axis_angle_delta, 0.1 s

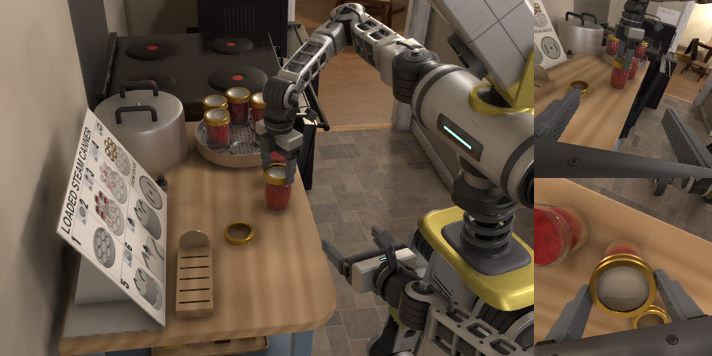R 281 -375 101, 0 0 -100, -36 93 0, 70. L 278 -27 177, 2 -98 -17, -100 -2 -1, 94. Base. Camera 721 654 891, -30 -75 -59, -93 37 1

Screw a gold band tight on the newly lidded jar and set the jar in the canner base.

right position: 0.0 0.0 -0.1; rotation: 0.00 0.00 -1.00 3.0; gripper: 5.8
left position: 0.0 0.0 0.0
base: 0.0 0.0 0.0
